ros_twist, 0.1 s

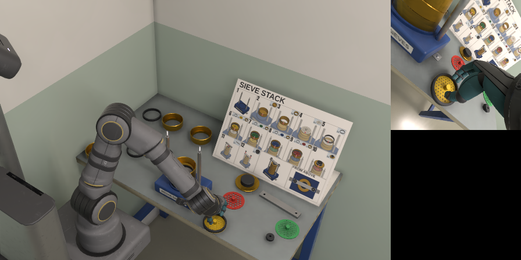R 315 -247 35, 0 0 -100, 100 0 0, 34, tips 12 16 104, 18 63 105, 3 63 105. Base. Camera -506 -713 1207, 63 42 -65, 56 -83 1

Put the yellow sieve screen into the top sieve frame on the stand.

twist: {linear: {x: -0.004, y: 0.002, z: -0.044}, angular: {x: 0.00, y: 0.00, z: 0.00}}
gripper: {position: 0.034}
thumb: {thumb_x: 0.000, thumb_y: 0.000, thumb_z: 0.000}
index: {index_x: 0.000, index_y: 0.000, index_z: 0.000}
middle: {middle_x: 0.000, middle_y: 0.000, middle_z: 0.000}
cmd_vel: {linear: {x: 0.000, y: 0.000}, angular: {z: 0.00}}
